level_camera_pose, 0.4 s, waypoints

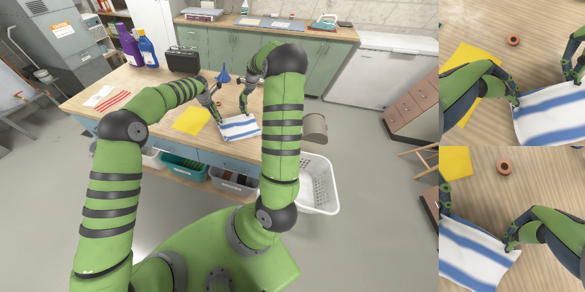R 158 573 669, 15 81 -57, -29 58 76, 0, tips 15 32 146, 27 41 144, 7 45 144. L 2 571 608, 49 82 -28, 31 -47 -83, 0, tips 15 -32 147, 25 -42 144, 5 -43 144. Camera 608, 0 80 60, 100 0 0
R540643417515581443471558576000t500500500i500500500m500500500 L500643402549582472531453417000t500500500i500500500m500500500

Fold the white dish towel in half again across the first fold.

R539644419515581443471559576000t502528496i492486492m499489494 L500643404552582475531455417000t502473496i494513493m500509496
